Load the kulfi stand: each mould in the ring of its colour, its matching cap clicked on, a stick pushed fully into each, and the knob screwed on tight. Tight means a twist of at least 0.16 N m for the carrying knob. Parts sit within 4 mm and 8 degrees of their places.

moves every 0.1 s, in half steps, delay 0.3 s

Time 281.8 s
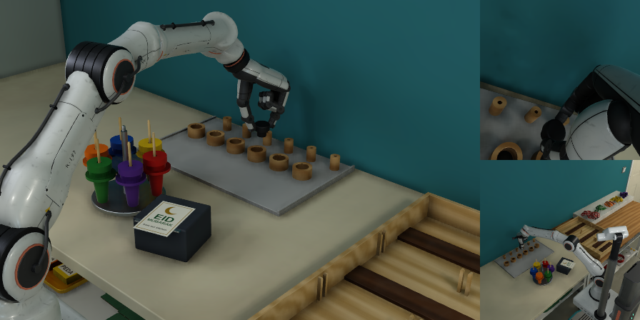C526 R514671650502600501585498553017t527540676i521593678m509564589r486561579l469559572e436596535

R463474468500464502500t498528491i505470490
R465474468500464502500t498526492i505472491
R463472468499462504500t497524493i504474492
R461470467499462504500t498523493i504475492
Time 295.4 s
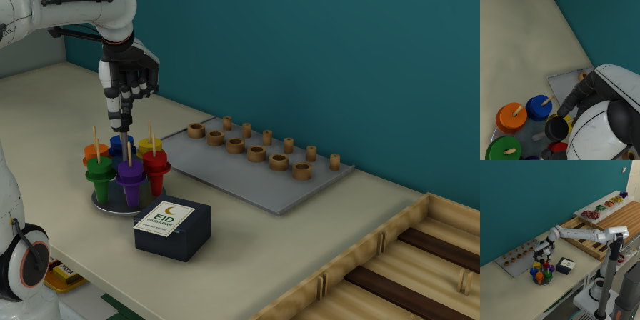C526 R437643593498599489509511599038t522525676i521608678m509561605r486557594l470556585e402568470

R518500461i502486499
R503500462i503484499
R490498465i503484499
R480498474i502488499
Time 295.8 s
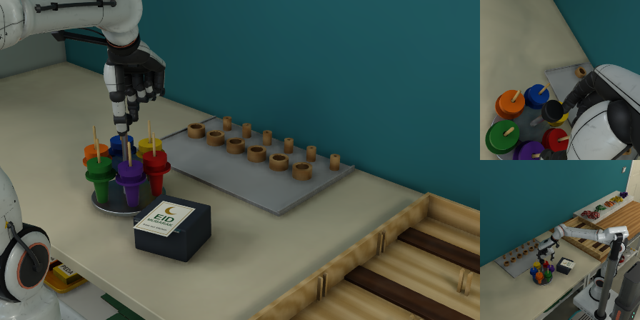C526 R441643586499599490510510599043t522526676i519617678m509561605r486557594l470556585e399568465

R473500485
R468500498i501499500
R467500510i500502501
R470502521i500506501
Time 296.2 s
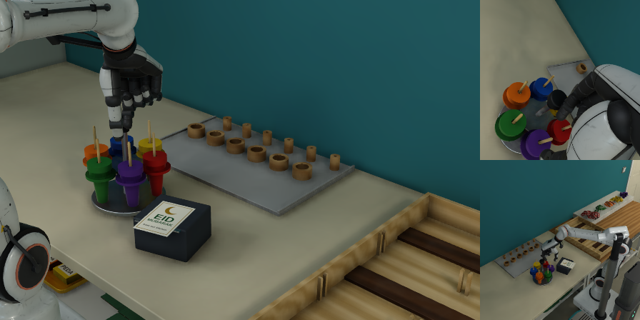C526 R438643580498599490510510599033t522525676i522599677m509561605r486557594l470556585e396570458

R474502529i499508501
R485502533i499512502
R498500534i499514502
R513500530i498516502
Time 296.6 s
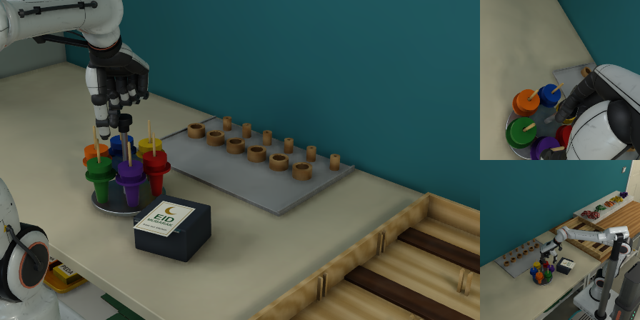C526 R432642582499599489510511599031t522526676i523595677m509561605r486557594l470556585e398570457

R525500523i497514501
R534500513i497510500
R541502500i497505499
R539500485i498499499
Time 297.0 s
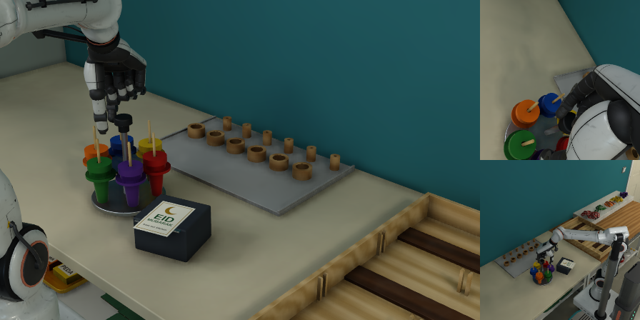C526 R431642589498599489509511599038t522526676i523607679m509561605r486557594l470556585e400569463

R533500475i499494500
R527500467i500490500
R519502464i501487500
R505502464i502485500
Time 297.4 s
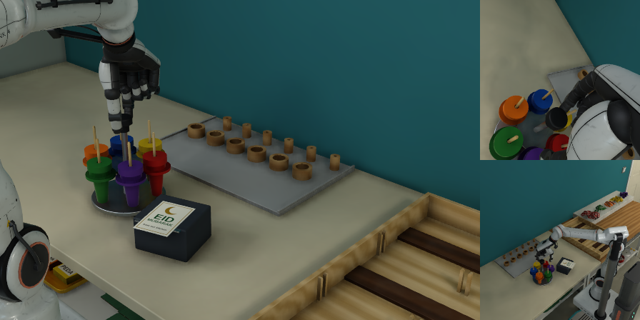C526 R438643589498599489509511599044t522525676i520620678m509561605r486557594l470556585e401568466

R494500468i503485499
R481500477i502489499
R471502484i502492499
R466504498
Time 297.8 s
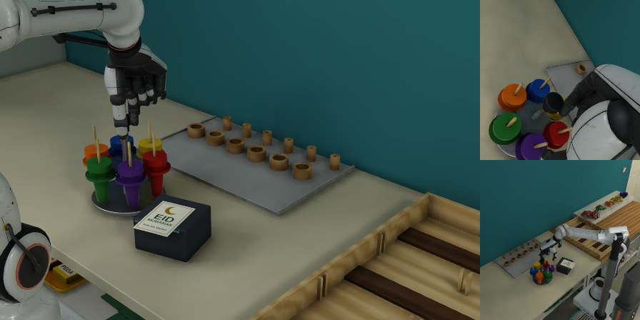C526 R442643582498599490510510599039t522525676i519610678m509561605r486557594l470556585e398569462

R465502510i501501501
R470502521i501505501
R474502531i500509502
R483502535i500512502
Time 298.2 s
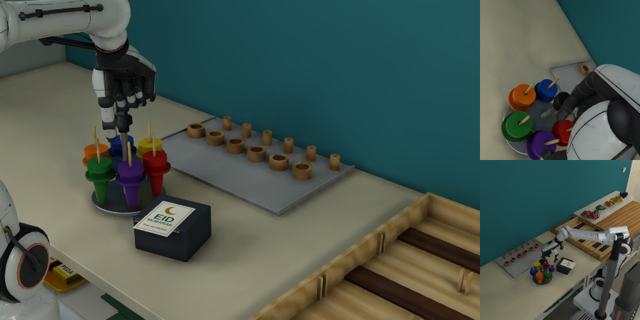C526 R436643580499599490510510599032t522526676i522597676m509561605r486557594l470556585e396570457

R498502534i499515502
R513500530i498515501
R523498524i497514501
R535496515i496514501
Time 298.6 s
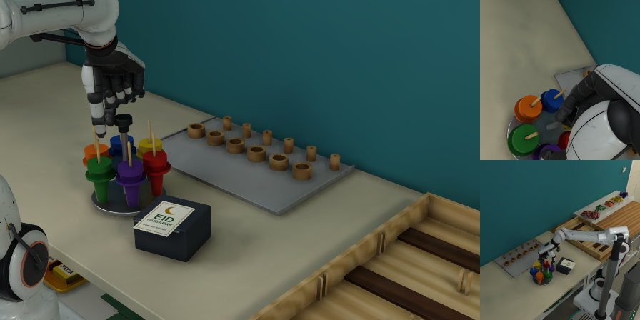C526 R430643586499599489509511599034t522526676i523600678m509561605r486557594l470556585e399569460

R542498504i496516501
R548504491i495516501
R546508481i495516500
R540512471i494516500
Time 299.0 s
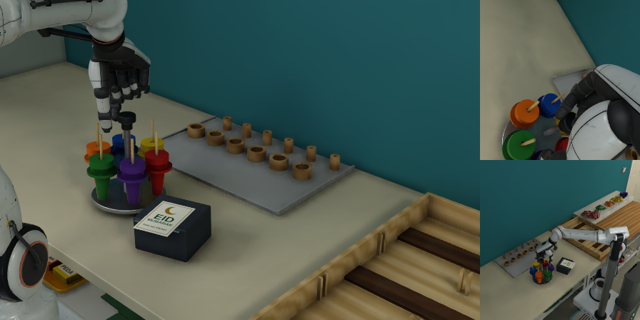C526 R433642590498599489508511599035t522526676i524602678m509561605r486557594l470556585e401568465

R529508466i495509499
R516500463i496495500
R503500464i497487500
R490502473i498481500
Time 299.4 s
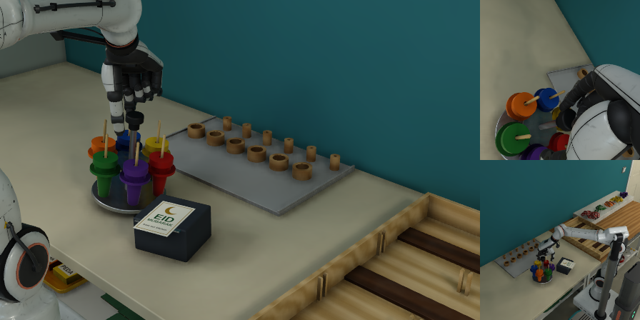C526 R440643586498599490508510599046t522526676i521625678m509561605r486557594l470556585e399568465

R484504482i499477500
R477504492i501476500
R474500504i501478499
R470500513i503477499
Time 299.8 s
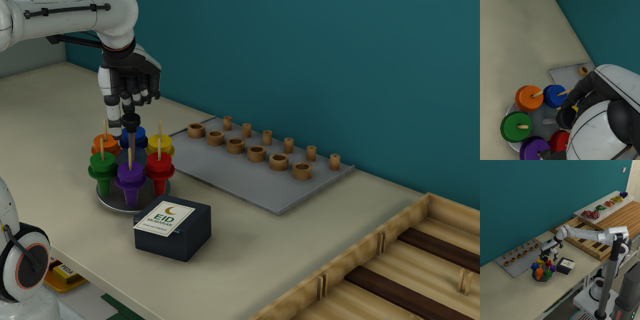C526 R438643581498600490508510599044t522525676i519620678m509561605r486557594l470556585e397570459

R472498520i503480498
R484496525i503482498
R500496527i501492499
R510500527i500507501
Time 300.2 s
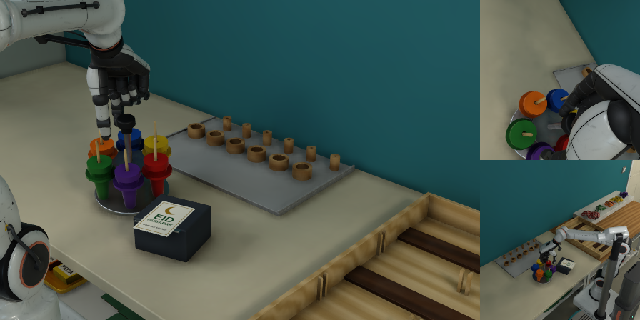C526 R431643584498599489509512599035t522526676i521603678m509561605r486557594l470556585e399569459

R517500521i499511501
R526500511i499512501
R535500507i498516502
R533504523i497518502
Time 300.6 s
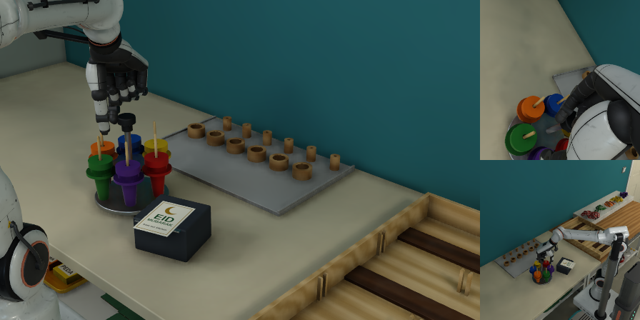C526 R432643589498599489509512599031t522526676i523595677m509561605r486557594l470556585e401568463

R524512537i496519502
R515512529i495519501
R510504509i496511500
Ri500496500
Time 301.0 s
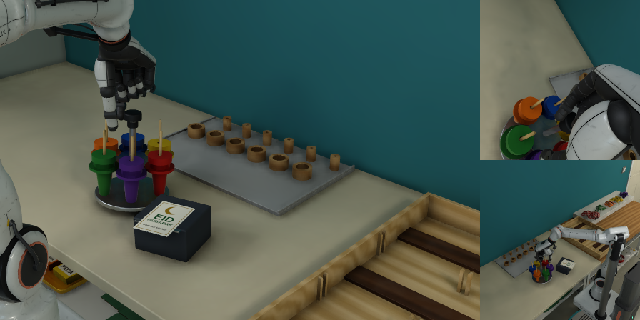C526 R435643593498599489508511599035t522526676i523602677m509561605r486557594l470556585e401568468

Ri502491500
hold
hold
hold
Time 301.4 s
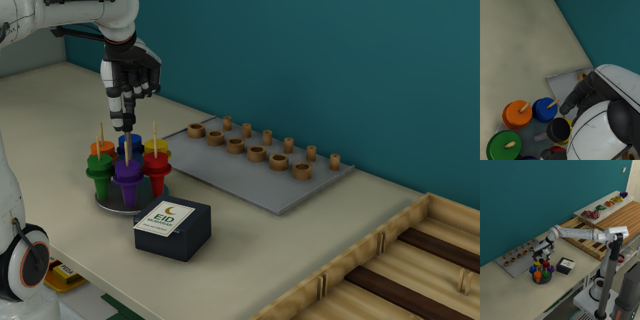C526 R437644595498599489509511599040t522525676i520612678m509561605r486557594l470556585e403567471

Ri500499500
hold
hold
R504498501t500504501i500495500
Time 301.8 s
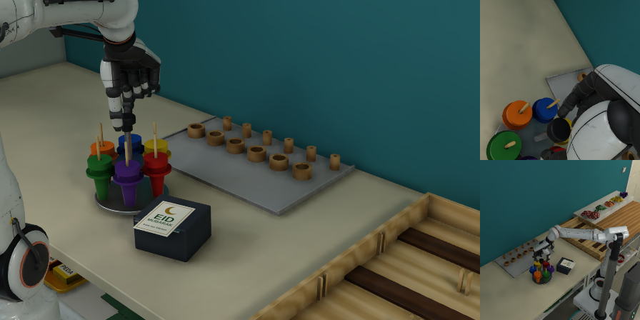C526 R437644595498599489509511599038t522525676i521608678m509561605r486557594l470556585e403567471

R507498504500502500500t500509501i500489500
R509500504t500512500i500488500
R507500504500504500500t499512500i500488500
R506500501500516500500t500504499i501496499
R502500499500528498500t501513496i502485495m500500497r500501497l500500497
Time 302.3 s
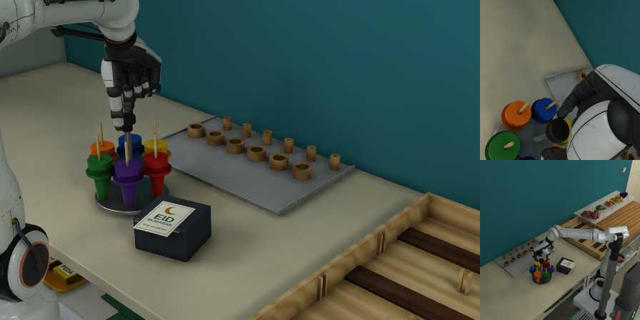C526 R438644596498599489510511599032t522529677i521603678m509561605r486557594l470556585e403567472

R500500498500538498500t503526491i504473490m500499495r500500496l501500496
R500498498500546500500t504536487i505464486r500500496
R501498496500552500500m500500495r500500496l501501496
R503498497500554498500t508537487i506463486m500500495r500500496
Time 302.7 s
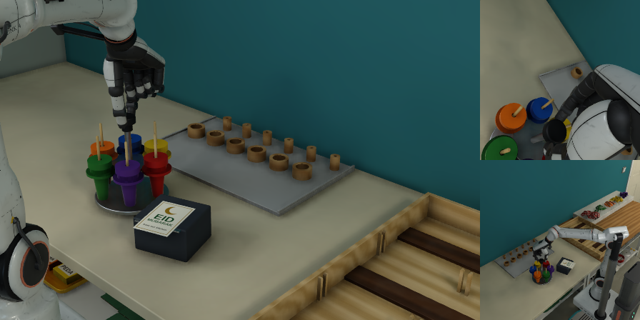C526 R439644597497599489522511597018t521539676i522595678m509562605r486557593l470556584e403567472

R503498495499558498500r500500496l501501497
R503498495498562500500m500500496r500501496l500501497
R503498497498564500500t511537487m500500496r500501496l500501497
R503500497498558500500t514537487m500500496r499501496l500501497
